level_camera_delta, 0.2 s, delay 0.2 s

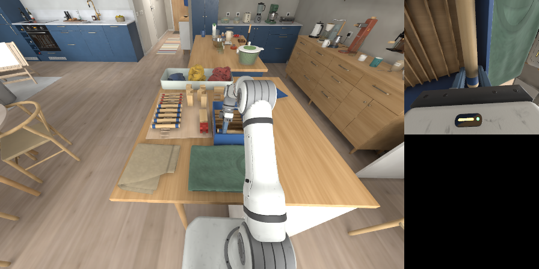R 131 600 616, -12 91 -41, 0 -41 -91, 29. Base. Head 3 46. Camera 1542, 0 72 70, 100 0 0

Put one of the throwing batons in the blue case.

R499545499500500500471 B500500500 E500500
